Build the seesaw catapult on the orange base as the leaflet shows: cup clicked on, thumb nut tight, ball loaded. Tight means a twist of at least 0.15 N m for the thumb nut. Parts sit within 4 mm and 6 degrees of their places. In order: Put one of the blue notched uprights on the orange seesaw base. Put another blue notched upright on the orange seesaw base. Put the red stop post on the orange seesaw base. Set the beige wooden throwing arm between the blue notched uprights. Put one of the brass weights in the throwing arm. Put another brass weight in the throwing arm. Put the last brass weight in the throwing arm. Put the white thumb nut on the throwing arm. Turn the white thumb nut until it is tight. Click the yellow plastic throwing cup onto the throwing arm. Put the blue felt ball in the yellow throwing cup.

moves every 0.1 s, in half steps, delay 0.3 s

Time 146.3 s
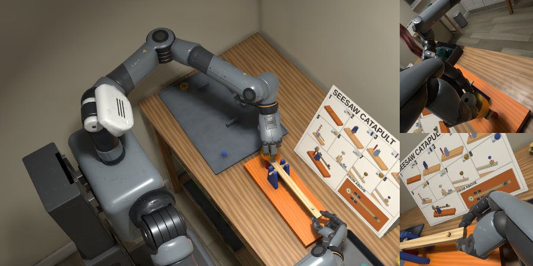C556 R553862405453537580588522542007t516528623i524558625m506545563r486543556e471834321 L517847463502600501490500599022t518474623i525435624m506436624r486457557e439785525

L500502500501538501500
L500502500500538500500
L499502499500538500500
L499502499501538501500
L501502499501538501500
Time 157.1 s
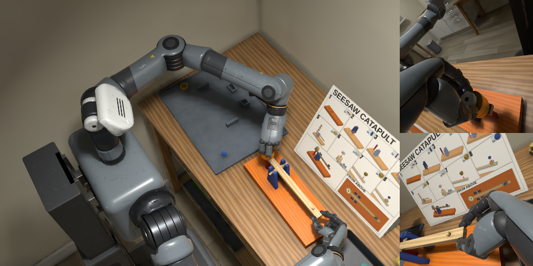C556 R553862405453537580588522542007t517529623i525559625m506545563r486543556e472834321 L518847463501600499531501595023t517474623i525434625m506435624r486458557e448786516

L497498500501564501500
L500498500503562500500
L500498500503558500500
L499498499503546500500t499490498r500499499e516490462
L499500499503530500500e512480472
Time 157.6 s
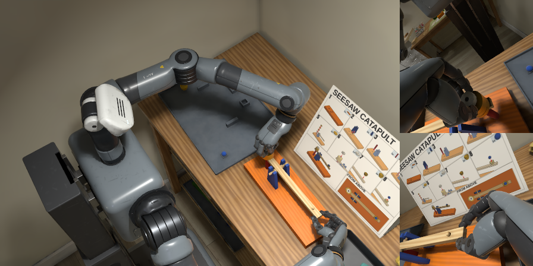C556 R553862406453537580588522542007t517529623i525559625m506545563r486543556e472834321 L517847463500600498579501561023t517474623i525434625m506435624r486458557e457787502

L499500501503516500500
hold
hold
Lt500491498
Lt500496499i500502499m500501499
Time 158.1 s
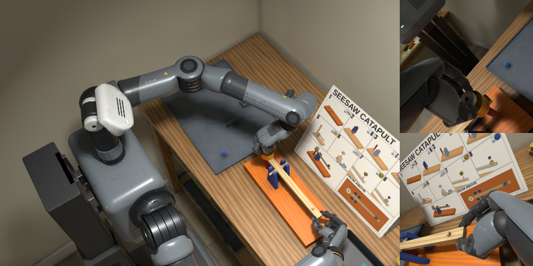C556 R553862405453537580588522542007t517529623i525559625m506545563r486543556e472834321 L517847463500600499596500529023t517474623i525434625m506435624r486457556e461785493

Lt500501500i500499500m500499500
Li500499500m500499500
Lt500502500i500499500m500499500
Lt500502500i500498500m500498500
Lt500505500i500495500m500495500r500500501
Lt500505500i501495500m500494500r500501504
Lt500503500r500503506
Lr500502507
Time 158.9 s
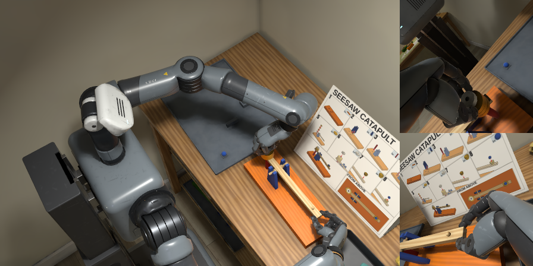C556 R553862406453537580588522542007t517529623i525559625m506545563r486543556e472834321 L518847463500600499596500529027t517476623i525432625m506433624r486457556e461785493

Lr500501506
hold
Le499514504
Lr500500501e497524506
L500500500500496500500
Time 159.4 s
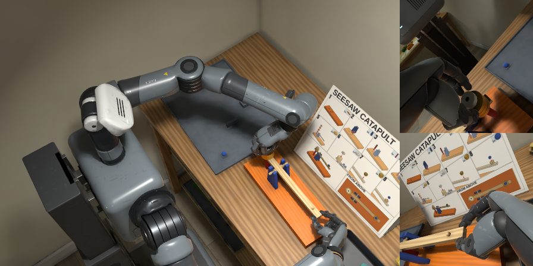C556 R553862406453537580588522542007t517529623i525559625m506545563r486543556e472834321 L517847463500600500596500529037t517480623i526427625m506427624r487459564e461785493

L500498500500488500500
L500500500500474500500
L500500500500458500500
L499500501500442500500e480496548
L499500501500428500500
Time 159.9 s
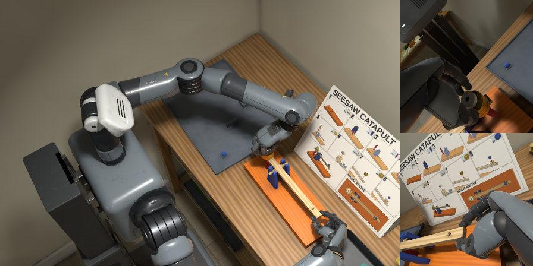C556 R553862406453537580588522542007t517529623i525559625m506545563r486543556e472834321 L517847463500600500594500533037t517480623i526427625m506427624r487459566e460788495

L499500501500418500500
L499498501499414499500
L499498501499414499500
L497498500499412499500
L499500499499412499500
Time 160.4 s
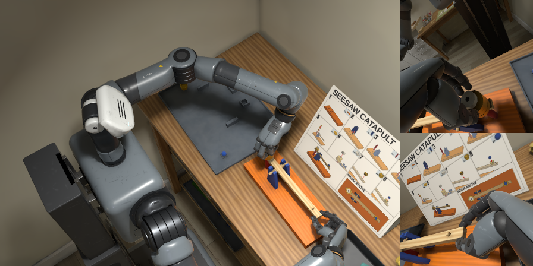C556 R553862406453536580588522542007t517529623i525559625m506545563r486543556e472835320 L518847463500600501560499580037t517480623i526427625m506427624r487459566e454788508

L500500500497414500500e441470552
L500500500499416499500
L500500500501418499500
L499502499499422499500
Rt504516495i499485494 L499498499499428499500
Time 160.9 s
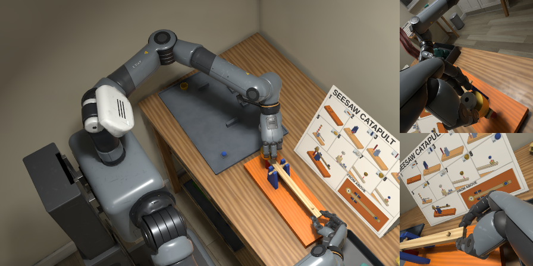C556 R553862406453536580588522542007t517529623i525559625m506545563r486543556e472834321 L518847463500600501481499598037t517480623i526427625m506427624r487459566e438784526

L497500500499432499500
L499500499501430499500e490506507
L499500499501428499500
L499500499500422497500
L501500499499416499500
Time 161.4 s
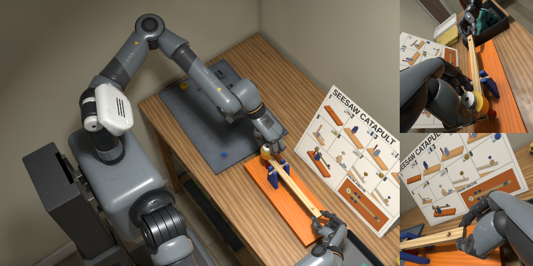C556 R553862406453537580588522542007t517528623i525558625m506545563r486543556e472834321 L518847463499600501420499561037t517480623i526427625m506427624r487459566e430773530

L501500499499414499500e537518475
L500500500501414499500
L500500500503412500500
L500500500501412501500e559510451
L499502499501414501500
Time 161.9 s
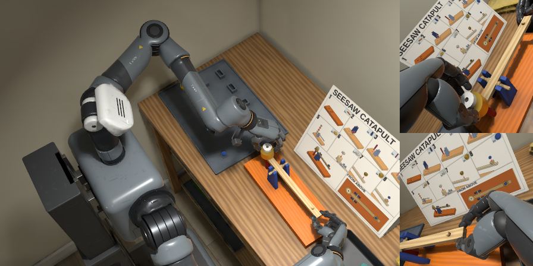C556 R553862406453537580588522542007t517528623i525558625m506545563r486543556e472834321 L518847463499600499401499489037t517480623i526427625m506427624r487459566e434780529

L499502499501414501500
L499502499501422501500e546516447
L499500499503436503500e537490450
L499500499503454503500e527476459
L497498500501470501500e517480472
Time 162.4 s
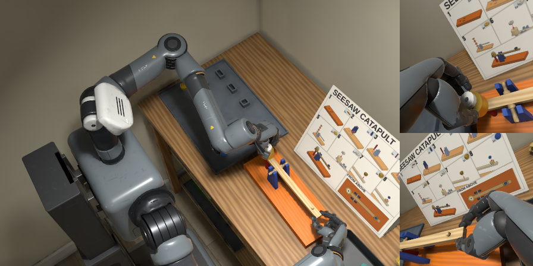C556 R553862406453537580588522542007t517528623i525558625m506545563r486543556e472833321 L518847463500600499441499419037t517480623i526427625m506427624r487459566e448785516

L497498500500484500500
hold
hold
hold
Lt500498500i500503500m500503500
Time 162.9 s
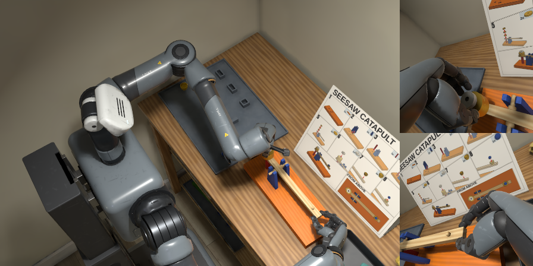C556 R553862406453537580588522542007t517528623i525558625m506545563r486543556e472834321 L517847463500600500477500403037t517480623i526427625m506427624r487459566e454782507

Lt500495500i500505500m500505500
hold
Lt500496500i500505500m500505500
Lt500497500i500505500m500505500
L500500500t500497500i500505500m500505500
Lt500499500i500501500m500501500
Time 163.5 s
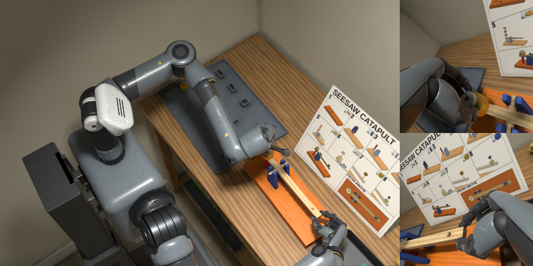C556 R553862406453537580588522542007t517528623i525558625m506545563r486543556e472834321 L517847463500600500477500403028t517476623i525431625m506431624r487459566e454782507

Lt500495499i500502499m500501499r500500499
Lt501491498i500504498m500503498r500500497
Lt501490498m500504498
Lt501490498i500506499m500505499r500500497
Lm500505499r500500497
hold
Lr500500497
hold
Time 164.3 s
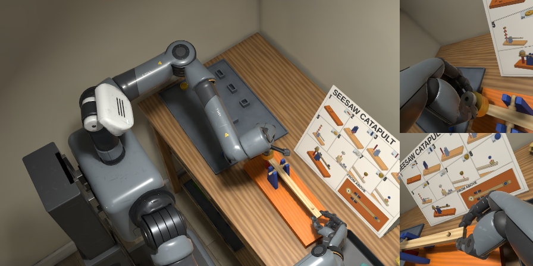C556 R553862406453537580588522542007t517528623i525558625m506545563r486543556e472834321 L517847463500600500477500403023t517473623i525434625m506434624r487459563e454782507

Lr500499497
L500500500500504500500
L500500500500512500500
L500500500500522500500r500499498e493488510
L499500501500532500500
L499500501499544501500
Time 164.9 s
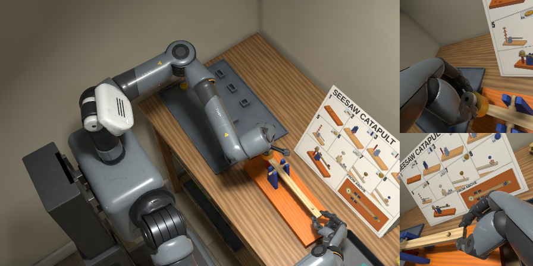C556 R553862406453537580588522542007t517528623i525558625m506545563r486543556e472834321 L517847463500600500476500403023t517473623i525434625m506435625r487458558e454782507

L500500500500552500500
Rt503516495 L500500500500556500500
L499500501500558500500e466486539
L499502501500558500500
L500500500499558499500
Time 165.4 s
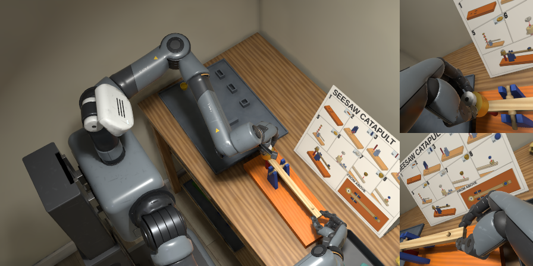C556 R553862406453537580588522542007t517528623i525558625m506545563r486543556e472834321 L518847463499600500444500417023t517474623i525434625m506435625r486457556e450779514

L500500500497558500500e460490536
L500500500499558501500
L500500500500558500500
L500500500500558500500
L499500501499558501500e470486518
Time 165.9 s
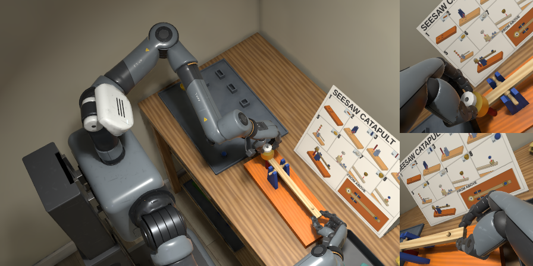C556 R553862406453537580588522542007t517529623i525558625m506545563r486543556e472834321 L518847463500600500408500460023t517474623i525434625m506435625r486457556e440776523

L500500503497560500500
L501500501499558499500
L500500500500558500500
L500500500500558500500
L501500501500558500500
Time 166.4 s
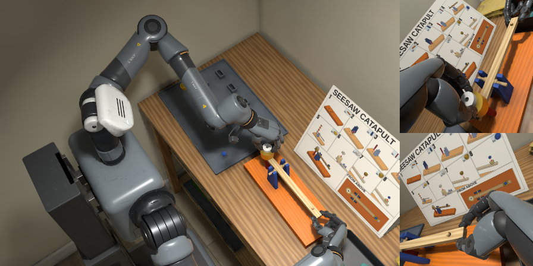C556 R553862406453537580588522542007t516529623i525558625m506545563r486543556e472834321 L517847463499600501401499516023t517474623i525434625m506435625r486457556e431773529

L501500501501558501500
L500500500501558501500
L500500500500560500500
L499500499499560501500
L497500500499560501500
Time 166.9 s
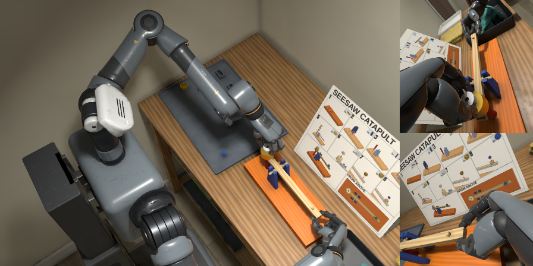C556 R553862406453537580588522542007t517529623i525558625m506545563r486543556e472834321 L518847463500600501424499565023t517474623i525434625m506435625r486457556e431767528

L499500499500560500500e528546486
L499500499501560501500
L499500499501560501500e540526469
L500500500501560501500
L500500500501560501500
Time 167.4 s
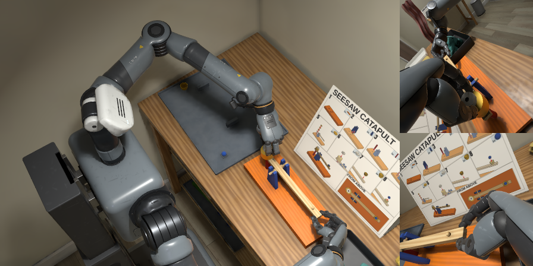C556 R553862406453537580588522542007t517529623i525558625m506545563r486543556e472834321 L518847463501600500471500596023t517474623i525434625m506435625r486457556e436779527

L497500500501560501500
L497500500501560501500t499490498e540510455
L500500500501560501500
L500500500503560500500
L500500500503560500500
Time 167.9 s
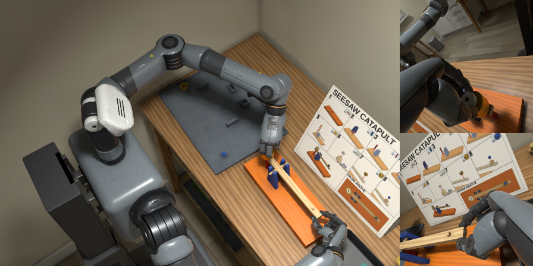C556 R553862406453537580588522542007t516529623i524558625m506545563r486543556e472834321 L517847463501600500527500596023t517474623i525434625m506435625r486457556e447786517

L500500500503560500500e530496448
L499500499503558500500
L499500499503556500500
L499500499501548501500
L500500500501538501500e515488466
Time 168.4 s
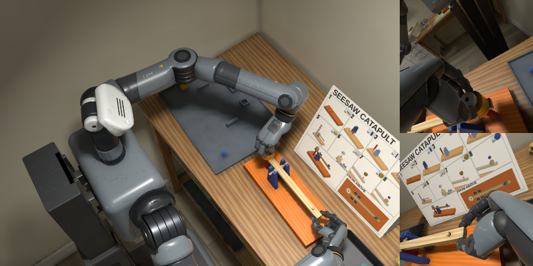C556 R553862406453537580588522542007t516529623i524558625m506545563r486543556e472834321 L517847463501600499575500567023t517474624i525434625m506435625r486457556e456787504

Rt505516496 L500500500503526500500
L500500500503516500500e507488485
L497500500503508500500
hold
hold
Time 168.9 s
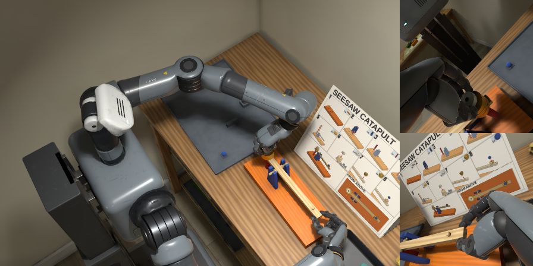C556 R553862405453537580588522542007t517529623i524558625m506545563r486543556e472834321 L517847463500600499595500532023t517474624i525434625m506435625r486457556e461786494

L500500500
hold
Lt500493498i500504499m500503499
Lt500497500i500501500m500501500
Lt500501500i500499500m500499500
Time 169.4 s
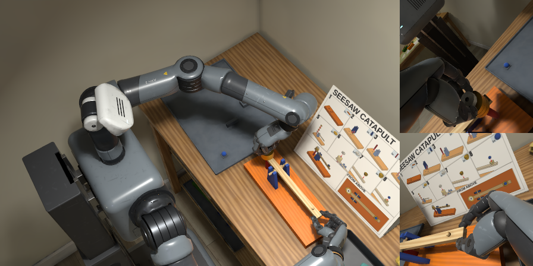C556 R553862405453537580588522542007t517528623i524558625m506545563r486543556e472834321 L517847463500600499596500529023t517474624i525434625m506435625r486457556e461785493

Lt500501500i500499500m500499500
Lt500502500i500498500m500498500
Lt500502500i500498500m500497500
Lt500506500i501494500m500493500r500501502
Lt500505500r500501505
Lt500503500r500502507
L500500503t500500499r500502506
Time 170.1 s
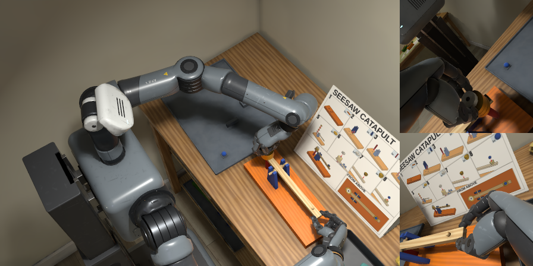C556 R553862406453537580588522542007t517528623i524558625m506545563r486543556e472834321 L517847463500600500596500529029t517477624i526431625m506432625r486457556e461785493

Lt500499500r500501505
L499500501e499508504
Lr500500502e497520506
L500500500e497524506
L500500500500494500500e499508504
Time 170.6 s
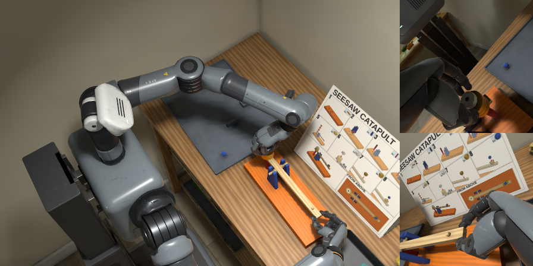C556 R553862406453537580588522542007t517528623i524558625m506545563r486543556e472834321 L517847463500600500596500529037t517480623i526426625m506427625r487460565e461785493

L500498500500484500500
L500498500500470500500
L500502500500454500500
L500500500500438500500e474498551
L499500501500424500500
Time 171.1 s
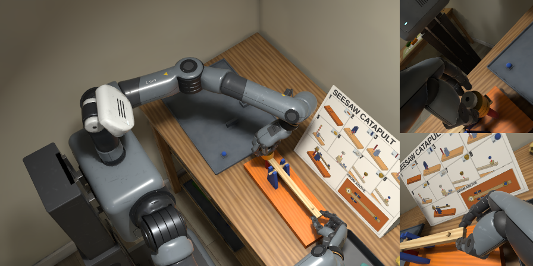C556 R553862406453537580588522542007t517528623i524558625m506545563r486543556e472834320 L517847463500600500593500537037t517480624i526426625m506427625r487460566e460788495

L499500501499416499500
L499500501499414499500
L499498501499414499500
L500498500499412499500e440488570
L500500500499412499500
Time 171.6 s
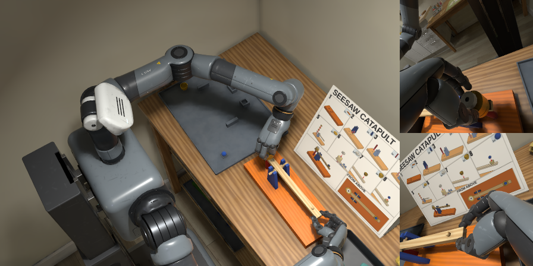C556 R553862406453537580588522542007t517528623i524558625m506545563r486543556e472833321 L517847463500600501549499587037t517480624i526426625m506427625r487460566e453789510

L500498500499414499500
L499498501499416499500e450452538
L497500500500418500500
L499500499499424499500
L499502499499432499500
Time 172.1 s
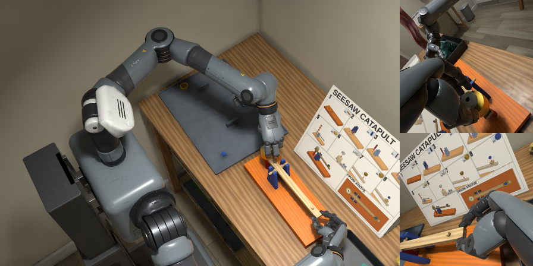C556 R553862406453537580588522542007t517528623i524558625m506545563r486543556e472835320 L518847463500600501468499595037t517480624i526426625m506427625r487460566e437785527

L499500499501434499500e486494508
L499500499501430499500
L500500500500424497500
L500500500500420497500
L500500497499416499500
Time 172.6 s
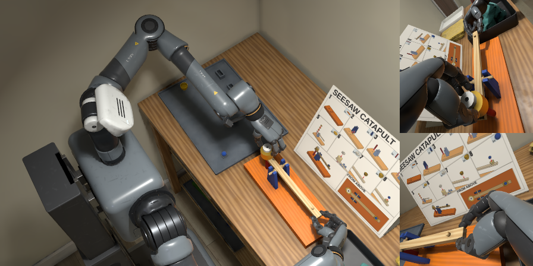C556 R553862406453537580588522542007t517528623i524558625m506545563r486543556e472834321 L517847463499600501415498552037t517480624i526426625m506427625r487460566e430775531

L500500497500414500500e540516475
L501500499501412499500
L501500501503412500500e557512453
L500502500501412501500
L500500500501414501500e556512445
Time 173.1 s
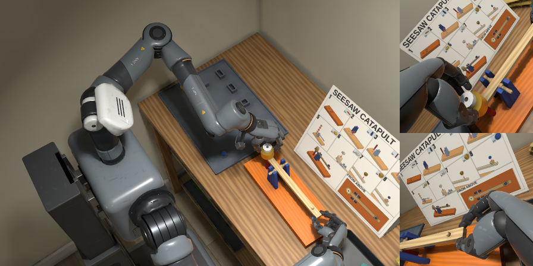C556 R553862406453537580588522542007t517528623i524558625m506545563r486543556e472834321 L517847463499600499403499476037t517480624i526426625m506427625r487460566e434782529

L499500499501416501500
L499500499503428503500e544498445
L497502500503442503500e535472452
L497500500503458500500e524470462
L499498499501474501500e516480473
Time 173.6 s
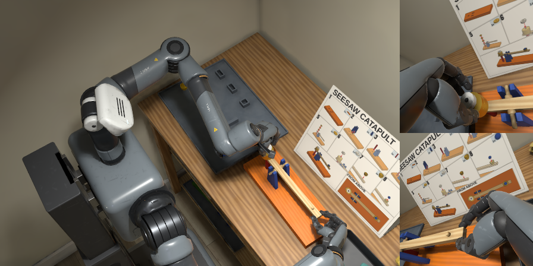C556 R553862406453537580588522542007t517528623i524558625m506545563r486543556e472834321 L518847463500600499451499413037t517480624i526426625m506427625r487460566e449786515

L500498500501488501500
L500498500500496500500
hold
L499500501
Lt500498500i500503500m500502500
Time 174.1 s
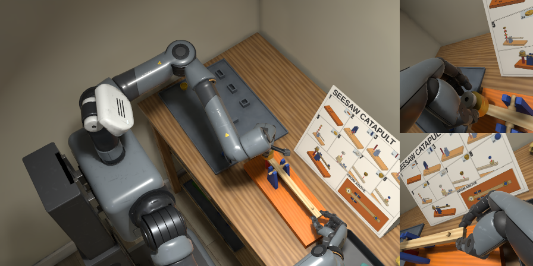C556 R553862406453537580588522542007t517528623i524558625m506545563r486543556e472834321 L518847463500600500477500403037t517480624i526426625m506427625r487460566e454781507

L500500500t500495500i499506500m500506500
Lt500495500i499506500
Lt500495500i499507500m500506500
Lt500495500i499507500m500506500
Lt500501500i500502500m500506500
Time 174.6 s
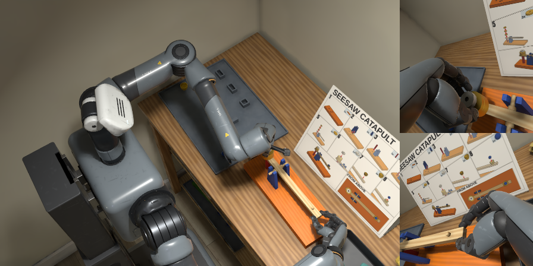C556 R553862406453537580588522542007t517528623i524558625m506545563r486543556e472834321 L517847463500600500477500403030t517477624i526430625m506430625r487460566e454781507

Lt500496499i500503499m500501499
Lt501492498i500504498m500502498r500499498
Lt501491498r500500497
Lr500500497
Li500505499m500503499r500500497
Lr500500497
Lr500500497
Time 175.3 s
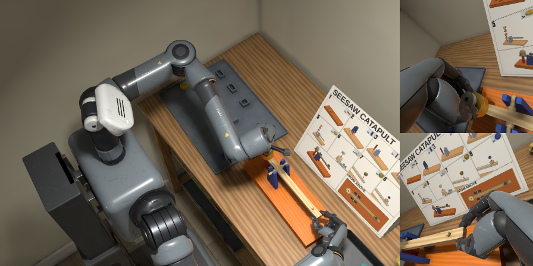C556 R553862406453537580588522542007t517528623i524558625m506545563r486543556e472834321 L517847463500600500477500403023t517474624i525434625m506434625r487460564e454781507

Lr500500497
L500500500500504500500
L500500500500510500500t500492498r500499498
L499500501500520500500r500499498
L499500501500530500500m500504498
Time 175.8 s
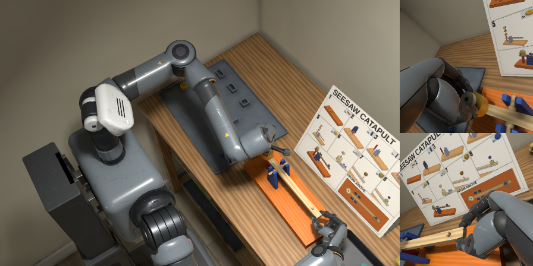C556 R553862406453537580588522542007t517528623i524558625m506545563r486543556e472834321 L517847463500600500477500403023t517474623i525434625m506434625r487460560e454781507

L500500500500542500500t501492498i500506498r500499499
L500498500500550500500e474480534
L499498501500556500500t501491498m500504499r500499499
L499498501500558500500
L499498499500558500500t501490498
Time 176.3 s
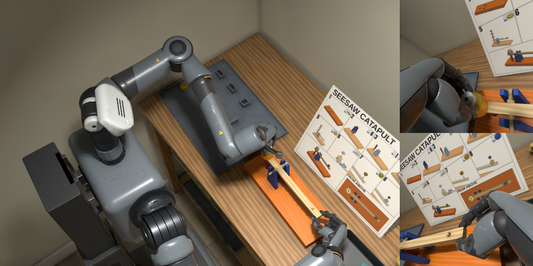C556 R553862406453537580588522542007t517528623i524558625m506545563r486543556e472834321 L518847463499600500455500411023t517474623i525434625m506435624r487458557e451780511

L499500499499558499500
L500500500497558500500e463490534
L499498501499558501500
L499498501500558500500
L500500500499558499500
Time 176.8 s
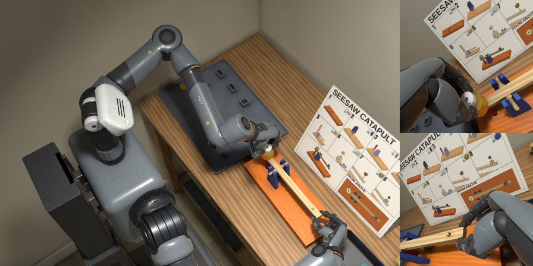C556 R553862406453537580588522542007t517528623i524558625m506545563r486543556e472834321 L518847463500600501415500448023t517474623i525435624m506435624r486458556e442777521

L500500500499558499500e469492522
L499498501499558501500
L501500501499558501500
L501500501500558500500
L500498500500560500500e496464493
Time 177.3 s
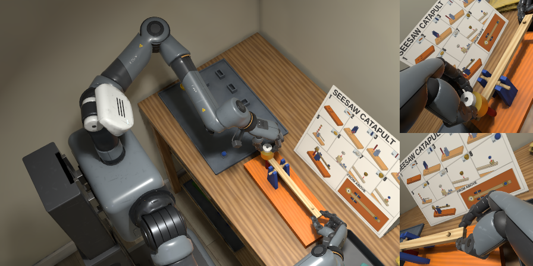C556 R553862406453537580588522542007t517528623i524558625m506545563r486543556e472834321 L517847463500600501400500502023t517474623i525435624m506435624r486458556e433774528

L500500500500558500500
L501500501500558500500
L501500501500558500500
L500500500500560500500
L497498500500560500500
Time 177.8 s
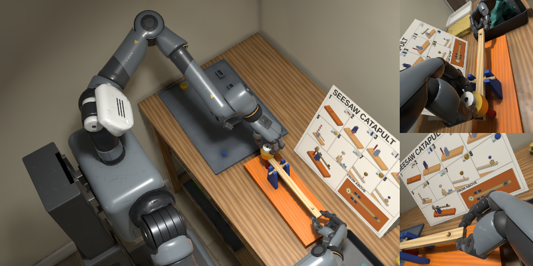C556 R553862406453537580588522542007t517528623i524558625m506545563r486543556e472834321 L517848463500600501416499555023t517474623i525435624m506435624r486458556e431767528

L497498500499560501500
L499500499500560503500
L499500499501560501500e533540479
L499498499500560500500
L499500499500560500500e540522467
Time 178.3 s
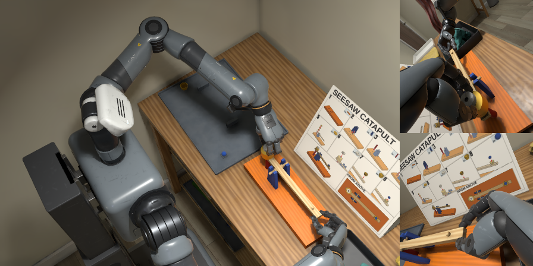C556 R553862406453537580588522542007t517528623i524558625m506545563r486543556e472834321 L518847463501600500458500591023t517474623i525435624m506435624r486458556e435776528

L499500499501560501500
L500498500501560501500
L499498499501560501500
L499500499503560500500
L499498499503560500500e539502448
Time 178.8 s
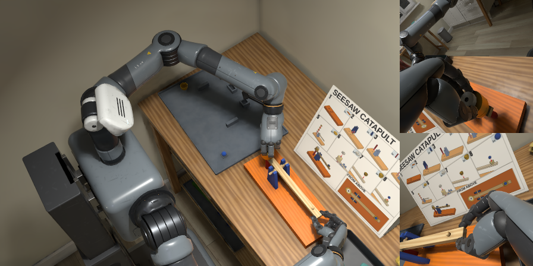C556 R553862406453537580588522542007t517528623i524558625m506545563r486543556e472834321 L517847463501600500514500599023t517474623i525435624m506435624r486458556e444784520

L499498499501560501500
L500498500501560501500
L500498500503558500500e527496448
L499498499503556500500
Rt503516495 L499498499503550500500
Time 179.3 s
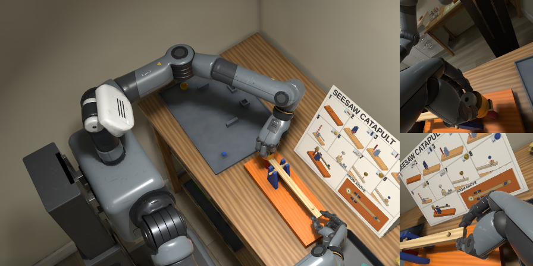C556 R553862405453537580588522542007t517528623i524558625m506545563r486543556e472834320 L517848463500600499565501576023t517474623i525435624m506435624r486458556e454788507

L499498499503542500500t499490498e513492468
L499500499503530500500
L499500501503518500500e509484483
hold
hold
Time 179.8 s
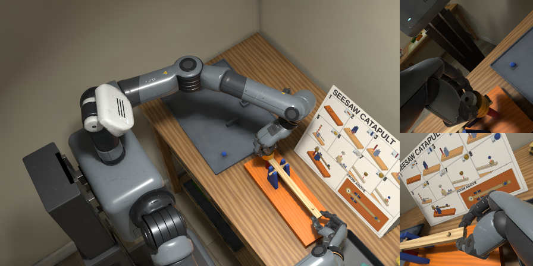C556 R553862405453537580588522542007t516529623i524558625m506545563r486543556e472834321 L517847463500600498593500537023t518474623i525434624m506435624r486458556e460787495

L500500500503502500500
hold
Lt500492498i500505499
Lt500497499i500502499m500501499
Lt500501500i500499500m500499500
